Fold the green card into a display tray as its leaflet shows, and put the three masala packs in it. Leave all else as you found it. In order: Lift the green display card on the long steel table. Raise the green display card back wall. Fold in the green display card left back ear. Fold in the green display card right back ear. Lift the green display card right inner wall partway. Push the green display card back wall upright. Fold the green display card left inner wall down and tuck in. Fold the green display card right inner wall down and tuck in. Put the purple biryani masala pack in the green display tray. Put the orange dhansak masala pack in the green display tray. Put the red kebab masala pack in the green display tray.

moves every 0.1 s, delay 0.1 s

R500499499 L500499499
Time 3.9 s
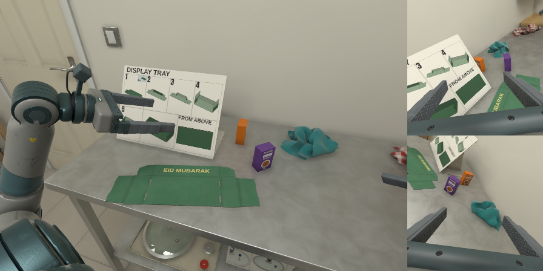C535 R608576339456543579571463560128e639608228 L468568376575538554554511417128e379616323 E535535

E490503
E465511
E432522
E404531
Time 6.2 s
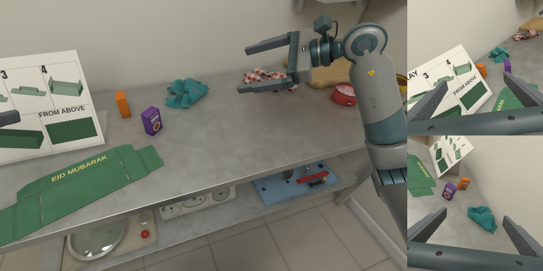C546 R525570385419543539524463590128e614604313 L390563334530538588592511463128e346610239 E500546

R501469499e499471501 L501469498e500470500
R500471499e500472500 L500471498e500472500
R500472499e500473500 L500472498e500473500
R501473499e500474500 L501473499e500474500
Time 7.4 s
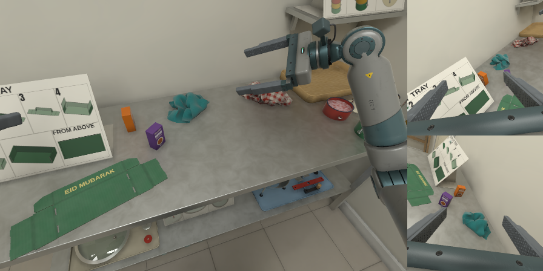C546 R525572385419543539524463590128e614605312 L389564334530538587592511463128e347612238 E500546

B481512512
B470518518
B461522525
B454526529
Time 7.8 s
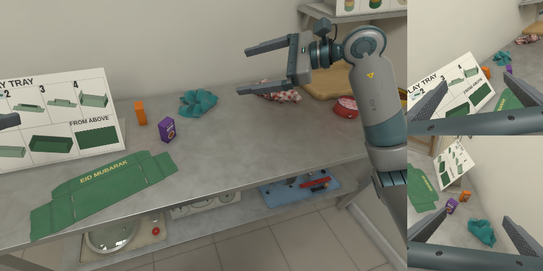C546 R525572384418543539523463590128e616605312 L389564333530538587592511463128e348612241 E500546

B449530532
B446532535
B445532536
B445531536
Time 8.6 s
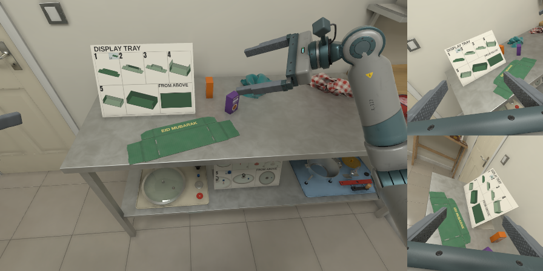C546 R525572386419543539524463590128e617605314 L390564334530537588592511463128e349612243 E500546

B475515516
B485509510
hold
hold
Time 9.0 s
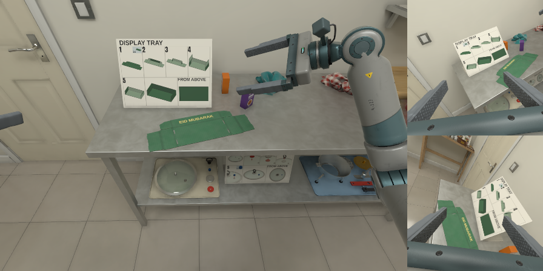C546 R525572386419543539524463590128e615605313 L390564335530537588592511463128e348612240 E500546

hold
hold
hold
hold
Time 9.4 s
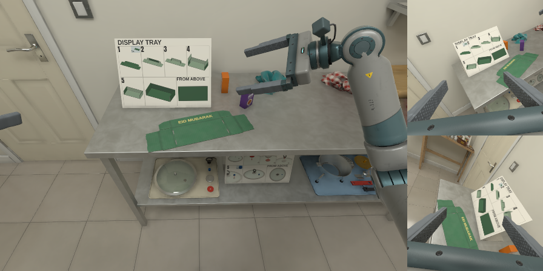C546 R525572385419543539524463590128e614605312 L389564334530538588592511463128e347612238 E500546

hold
hold
R499510505497503499484 L503508511498499493490
R497521510495507499467 L505517521496499486480
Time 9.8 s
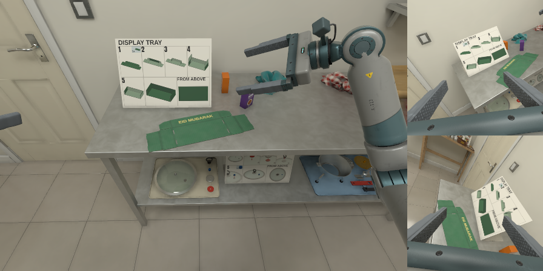C546 R525572386419543539524463590128e614605312 L389564334530538588592510463128e347612239 E500546

R494530515493509498500 L513529528495498481500
R491534517492510498484 L522537529494498479489
R489535517492511498500 L532544528494497479500
R487535516492511498484 L539549527494497478490
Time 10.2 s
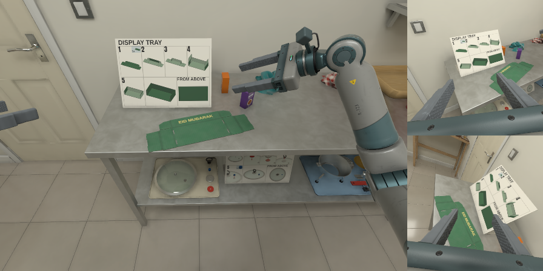C546 R523581391424548543532470590078e612607312 L394574343536536586593489465097e351618240 E500546

R486535516492511498500 L546554526494498478500
R485535516492511497483 L553558524495498478490
R483535516492511497500 L560561520494498478500
R482536515492511497484e474512506 L567563516494498478490
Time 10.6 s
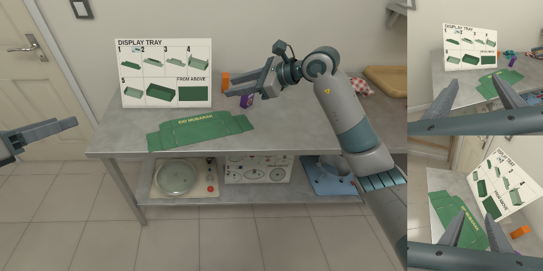C546 R517593396431554547542477588045e607610313 L408592352543532585588464469077e365633242 E500546

R481536514492510498500 L572561509494498478500
R481535513492511498483 L575558503494497478489
R481535512492511498500 L576552495494497478500
R481534512492511498487 L576545490494498478490
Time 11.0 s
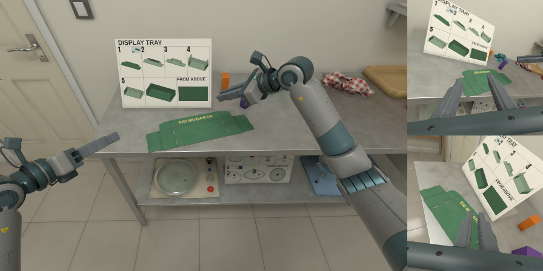C546 R511606401438561549551484584013e599614315 L431612356548526584577441475056e391651238 E500546

R481534511492511497500 L572537485494498478500
R481534511492511497500 L567531483494498478490
R481533510492511497500 L560525482494498478500
R482532509492510498500 L554521484494498478500
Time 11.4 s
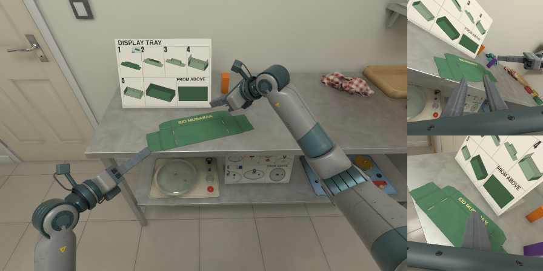C546 R505617405446567551561490579000e590617317 L454625351551519584560423481036e421660227 E500546

R483531508492510498500 L547524491493498478500
R485531507492511498500 L540528499493498478500
R487530507492511497500 L534533507494498478500
R488529506492511497500 L530535513494498479503
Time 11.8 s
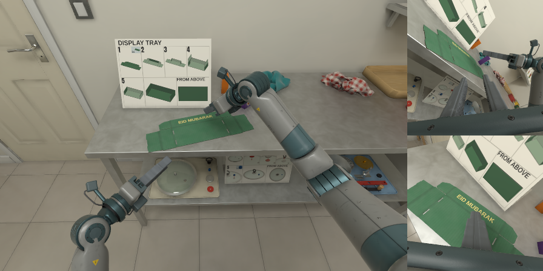C546 R499628408453573550570496572000e582618319 L469633349553512584540409488036e442659217 E500546

R490527505493510497500e476505503 L526535517494498479500
R492526503494508498500e479506501 L523533519494498478496
R495524501496506499500 L520528521494498478500e510501511
R497521501 L517521521494498479500e499502513
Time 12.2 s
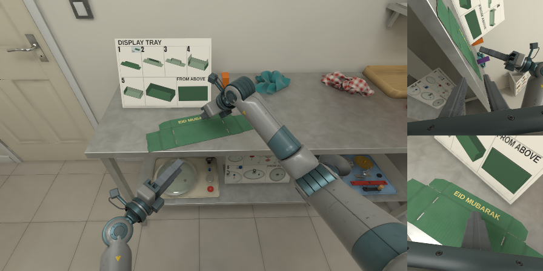C546 R496637410460578548577499564000e574620320 L478644355554505584516401495035e452658215 E500546

R498514500499501500500 L512513516495498486500e495502511
L506507508497499492500e497502507
Le499501504
L500500500
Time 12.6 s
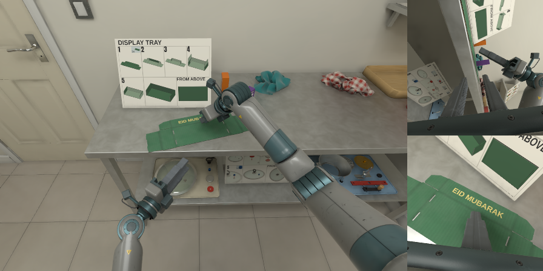C546 R496642411461579548578500563000e572621318 L482649360553500585500400500035e451659218 E500546

hold
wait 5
R499498498 L499498498
hold
hold
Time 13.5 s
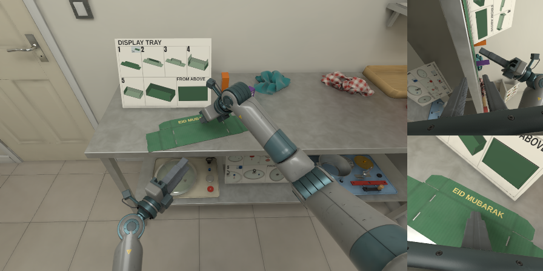C546 R495642410461579548578500563000e572622318 L481648360553500585500400500035e451659219 E500546

hold
L500499499
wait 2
R499508500
R498516501
R498520501
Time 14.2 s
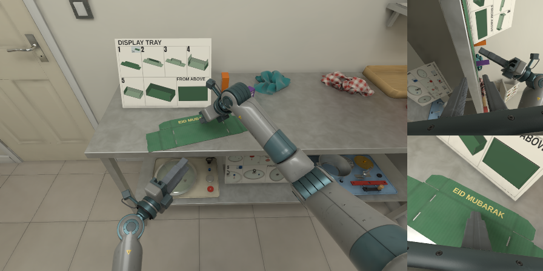C546 R495644411461579548578500563000e572622318 L481648360553500585500400500035e451659218 E500546

R499516500
R500509499
R500506497
R500505489
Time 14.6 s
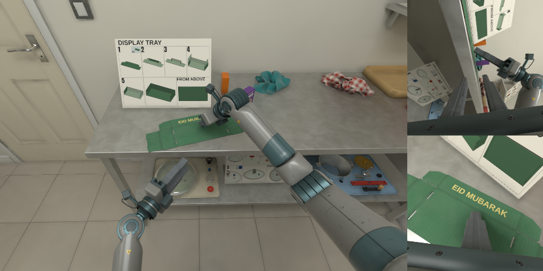C546 R495647411460578548578500563000e572624317 L481648360553500585500400500035e451659219 E500546

R501505479
R501505469
R501506464
R501506463
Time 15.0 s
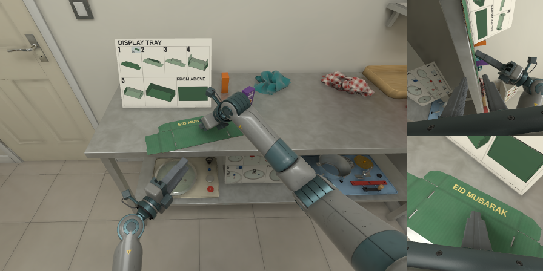C546 R495647405460578549578500563000e574626315 L481648360553500585500400500035e451659219 E500546

R500506464
R501506465
R501506467e504512486
R501506470
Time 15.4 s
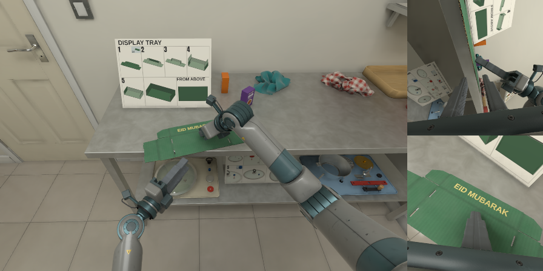C546 R495647395460577550578499563000e577630310 L481648360553500585500400500035e451659219 E500546

R500506474
R500506481
hold
hold
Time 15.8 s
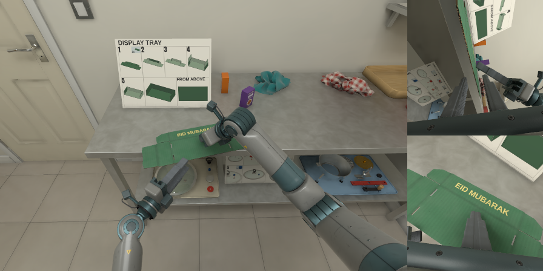C546 R495647388460577550578500563000e579633306 L481648360553500585500400500035e451659219 E500546

hold
hold
L506499511
L511499522500501500500
L515499527500502500500
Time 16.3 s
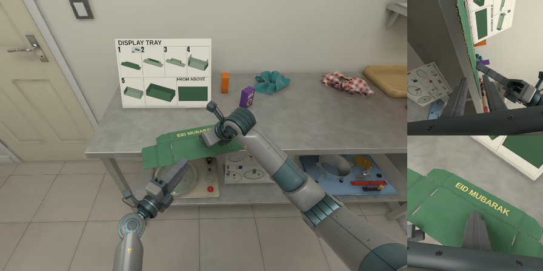C546 R495647388460578549578500563000e579633306 L482648362553500585500400500035e452659220 E500546

L514499525500502500465
L509499516
hold
hold
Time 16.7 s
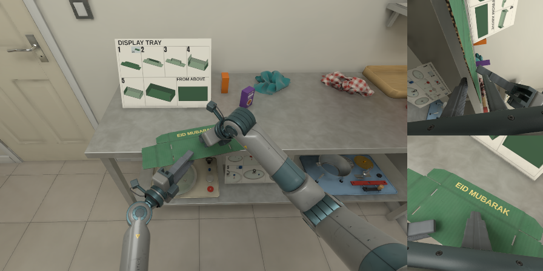C546 R495647388460578549578500563000e579633306 L486648369554500584500400500035e453660228 E500546

hold
hold
hold
hold
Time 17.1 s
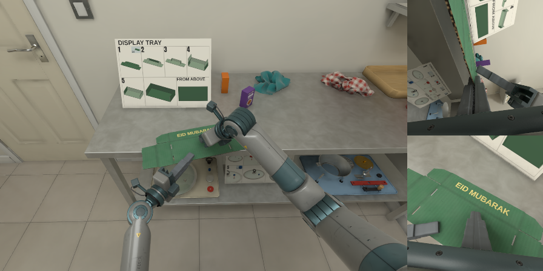C546 R495647388460578549578500563000e579633306 L486648370554500584500400500001e454660229 E500546

R500503498
R500493498
R500481498 L500498500499500500500
R501467500498498498500 L500495500494500499500e501500505
R504458503497495497500 L501490500488501497500e501500510
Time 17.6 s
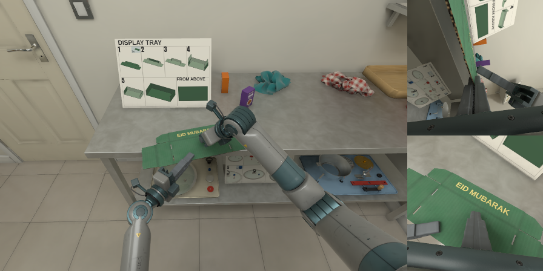C546 R495645387461579548578500563000e578632306 L486648370554500584500400500001e454660229 E500546

R509457508496494496500 L500485500481503495500e496501521
R514460513496493495500 L499481503475505494500e496501536
R519465519495493495500 L498478506470507494500e497500554
R523470523495492496500 L497476508466508494500
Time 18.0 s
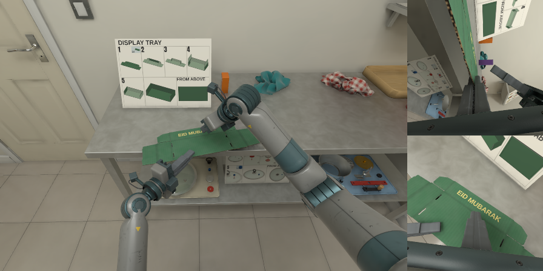C546 R498632390461582543574500567000e579623316 L487644370557512581496402518001e453660234 E500546

R526476527495492496500 L497476510464508494500
R528481528496492496500 L497477512462508495500
R530485530496493496500 L498479515461508496500
R529488529496493496500 L499479517461509496500e467470600
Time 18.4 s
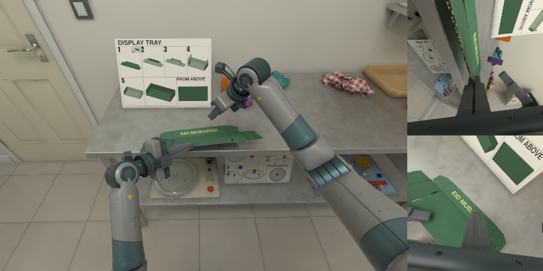C546 R505624398462586535568500574000e581612323 L486636373566535567492415553001e452658258 E500546

R521491521 L500481519461509497500e450463597
L500483521462508498500e441457590
L499486520466506499500e449455576
L498489516471503500500e461459558
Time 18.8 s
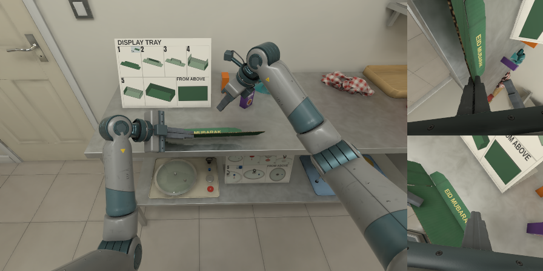C546 R513621405463588529563501578000e583604327 L487630380573556540497445583001e439648288 E500546

L498493508483501500500e472475532
R498500499 L498498500496500500500e476492507
R484503501 L499504489513500500500e476514478
R468507504 L500509481525499501500e479529453
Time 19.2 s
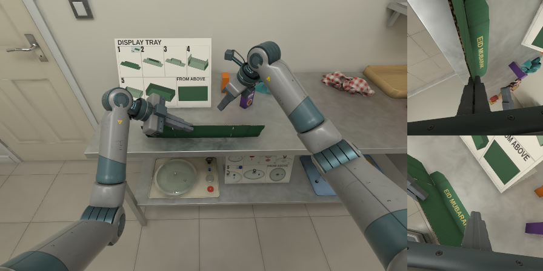C546 R513621405463588529563501578000e583604327 L486628383574563524499465594001e428638301 E500546

R453513506 L501513476534500501500e485539435
R447517507 L500516475537500501500e492540424
R447524506 L501519476538500501500
R449528505 L501521478538500501500
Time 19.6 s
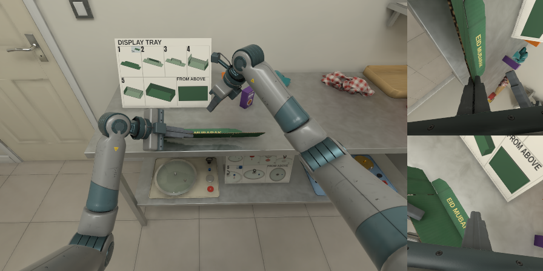C546 R501625407463588529563501578000e574604329 L486631378573552543499438578001e423649284 E500546

R455533503e462510498 L501523481538500501500
R460535501 L501524483538501501500
R468535500 L501526486539500501500
R476533499501500500500 L500526489538500501500e476503448
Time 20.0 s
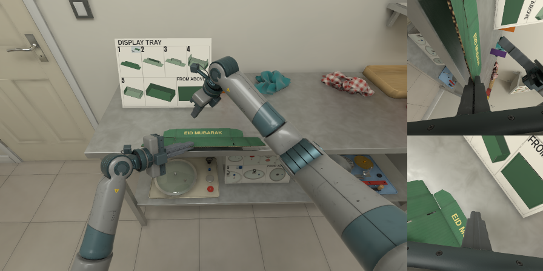C546 R486635409463588529563501578000e562607330 L487638372574530561500411545001e422658258 E500546

R484526498 L499523492533499500500e471499465
R490520498 L497520495527498500500e474497480
L496514498517498500500
hold
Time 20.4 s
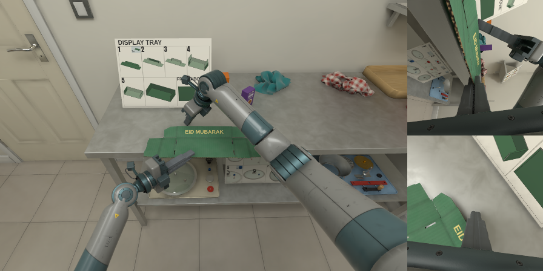C546 R479645409463588529563500578000e557610328 L487646369574505567500400508001e414658244 E500546

R500500499
hold
hold
hold
